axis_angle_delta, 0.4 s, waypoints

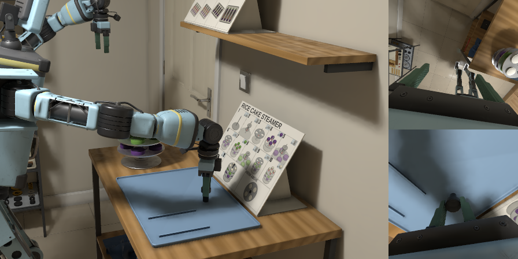R 556 -526 47, 0 0 -100, 61 80 0, 32. L 481 309 403, 0 0 -100, 0 -100 0, 110. Base. Camera -163 -1718 725, 46 83 -32, 88 -48 2

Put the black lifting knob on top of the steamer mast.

right position: 0.0 0.0 3.8; gripper: 2.6
left position: 0.0 0.0 0.0
base: 0.0 0.0 0.0
